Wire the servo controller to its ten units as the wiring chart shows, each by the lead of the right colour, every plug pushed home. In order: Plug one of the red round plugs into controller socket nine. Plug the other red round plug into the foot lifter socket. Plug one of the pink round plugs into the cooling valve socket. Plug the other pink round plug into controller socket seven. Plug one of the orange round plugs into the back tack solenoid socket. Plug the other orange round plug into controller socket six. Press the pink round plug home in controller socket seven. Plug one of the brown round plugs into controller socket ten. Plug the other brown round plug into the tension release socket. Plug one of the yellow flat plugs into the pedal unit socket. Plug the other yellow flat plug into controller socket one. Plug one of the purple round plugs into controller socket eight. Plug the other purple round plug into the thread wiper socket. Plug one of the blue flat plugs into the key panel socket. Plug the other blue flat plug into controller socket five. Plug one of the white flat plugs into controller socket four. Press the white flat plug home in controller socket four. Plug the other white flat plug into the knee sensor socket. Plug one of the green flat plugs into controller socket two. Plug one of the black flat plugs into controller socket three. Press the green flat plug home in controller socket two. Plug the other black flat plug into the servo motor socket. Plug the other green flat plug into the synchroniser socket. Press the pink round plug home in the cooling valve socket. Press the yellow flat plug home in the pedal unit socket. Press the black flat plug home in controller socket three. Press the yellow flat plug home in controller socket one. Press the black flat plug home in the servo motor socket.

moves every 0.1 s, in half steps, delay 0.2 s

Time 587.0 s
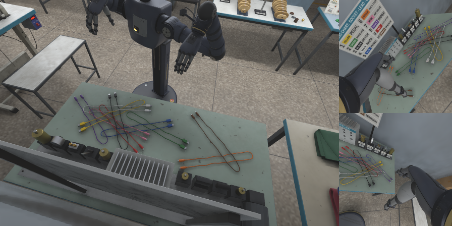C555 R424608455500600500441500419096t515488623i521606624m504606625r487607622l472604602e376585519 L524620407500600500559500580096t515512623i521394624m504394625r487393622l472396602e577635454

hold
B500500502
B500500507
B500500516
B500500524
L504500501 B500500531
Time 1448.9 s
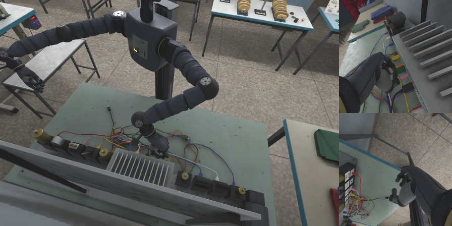C555 R331675407584534458469594514011t518529607i518565608m506543574r490541566l478540559e355635481 L497690318493595469403500524000t517462605i519447607m506456563r490458557l478458551e546619365

hold
hold
L492498472
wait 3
L493498473
hold
L492498474
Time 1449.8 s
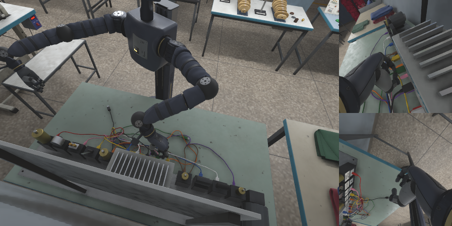C555 R331675407584534458469594514011t518529607i518565608m506543574r490541566l478540559e355635481 L497690318493595469403500524000t517462605i519447607m506455562r489458556l478458551e545619365

L493498476
hold
hold
hold
L493498479
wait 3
L494498483
L496498487
L497498491
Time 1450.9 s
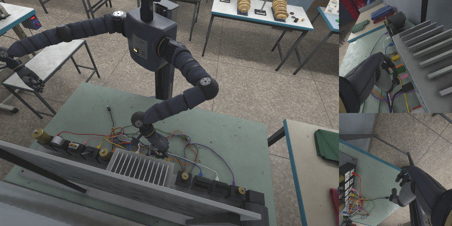C555 R331675407584534458469594514011t518529607i518565608m506543574r490541566l478540559e355635481 L497690318493595469403500524000t517462605i519447607m506455562r489458556l478458551e546619365

L499498496
L499496499
L499496501
hold
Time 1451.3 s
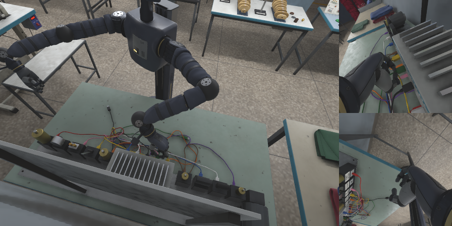C555 R331676407584534458469594515011t518529607i518565608m506543574r490541566l478540559e355635481 L497690318492595468403500524000t517462605i519447607m506455562r489458556l478458551e546619365

hold
hold
L499496501t502488493i502513492m500500501r500500501l500500501
L500496503t501495497i500504496m500501505r500500503l500500503
L500492503t501503500i499494499m500501506r501502508l501502506
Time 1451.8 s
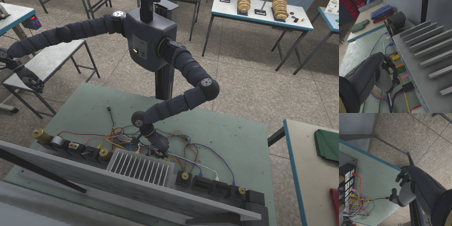C555 R331676406584534458469594515011t518529607i518565608m506543574r490541566l478540559e355635481 L497690318492595469403500524000t517462605i519447608m506455563r489458556l478458551e547619365

L500486506t501507502i499491500m500501506r500501505
L501478507t500507502i499491500
L501476507t499504501i499495501m500500502r500500502l500500502
L504474507t500501499i500499500m500500505
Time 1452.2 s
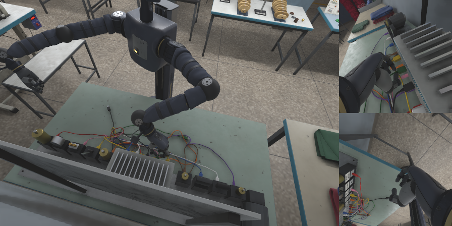C555 R331676406584534458470594515011t518529607i518565608m506543574r490541566l478540559e355635481 L497687319492595468403500524006t518468607i518438607m506456570r490459562l478460557e548619366

L506472511r500500502l500500502
L506472517i500501500m500500502r500500502
L504476518m500500501
L504484513r500501501l501501501
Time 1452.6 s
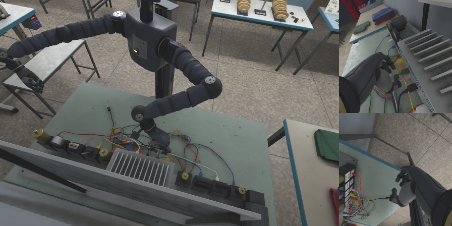C555 R331676406584534458470594515011t518529607i518565608m506543574r490541566l478540559e355635481 L498681321492595468403500524007t518469606i518437607m507457574r490459565l478460559e550618367

hold
hold
hold
L499498507501496499500t499504500i499496500
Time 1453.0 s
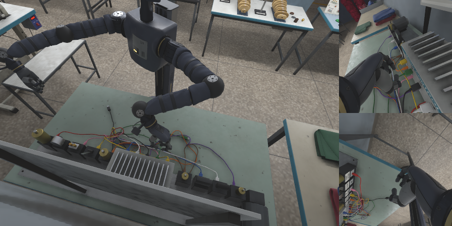C555 R331676406584534458470594515011t518529607i518565608m506543574r490541566l478540559e355635481 L499679323492595468403500524007t518469606i518437608m507457575r490460566l479461560e551618368

L498496518501490499500
L494494528503482500500
L493494538503476500500i500499500
L491492545503470500500
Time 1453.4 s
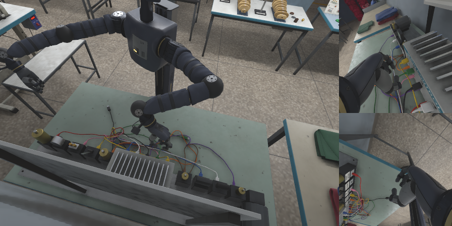C555 R331676406584534458469594515011t518529607i518565608m506543574r490541566l478540559e355635481 L498679326495595469401500517013t517473606i517433608m507457575r490460566l479461560e550617367

L493490552504466501500e476486493
L493488555506464500500
L491488554506464500500e473484493
L490492549506462500500e472480494
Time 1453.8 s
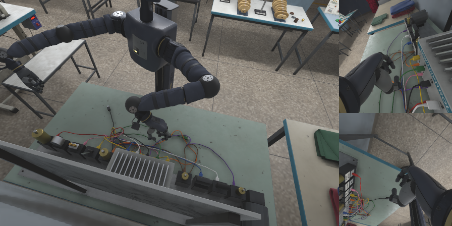C555 R331676406584534458469594515011t518529607i518565608m506543574r490541566l478540559e355635481 L497677337501596471400499493013t517473606i517433608m507457575r490460566l479461560e545615365

L487494547506462500500e470478496
L481496544504464499500
L477496539504464499500
L476500535506464500500
